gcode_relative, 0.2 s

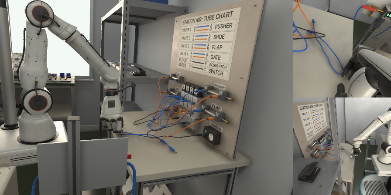R 451 -38 867, 32 19 -93, -40 -86 -32, 10, tips 24 44 155, 25 89 157, 9 62 105, -14 57 94, -30 55 85. Base. Camera 74 -988 1311, 46 85 -24, 88 -46 8

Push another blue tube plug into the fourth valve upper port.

G91 G1 X1.7 Y21.4 Z0.0 A0.2 B0.2 C-1.1 S10.4
